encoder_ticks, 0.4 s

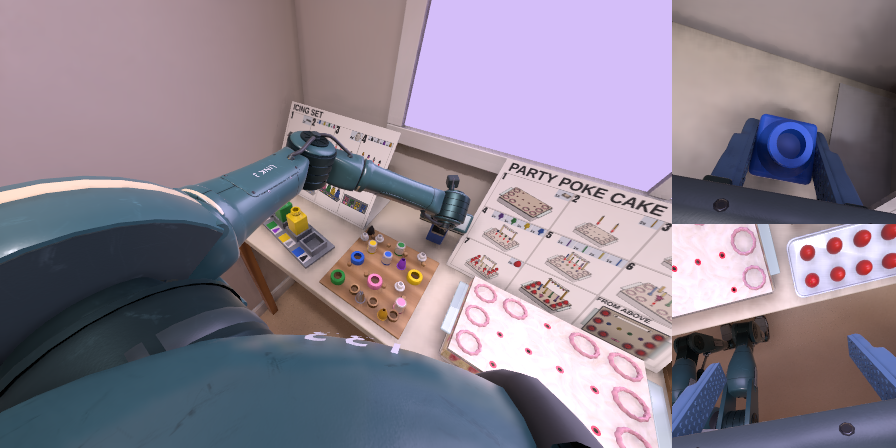R joints 98 87 -72 127 -73 110 -137, 301 -361 293, 0 0 -100, 0 -100 0, 110. L joints 80 19 -104 76 -138 59 -97, 639 87 66, 64 6 -77, 9 -100 0, 45. Torso joints 405. Base. Head 38 46. Camera 93 50 534, 55 43 -72, 62 -79 0
3162,3039,1232,3494,1216,3304,490,110,2959,2259,866,2912,482,2724,945,45,405,0,0,2048,2481,2572

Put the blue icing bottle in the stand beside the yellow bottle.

3162,3040,1233,3494,1216,3304,490,110,3042,2291,901,2984,557,2795,905,35,405,0,0,2048,2479,2572
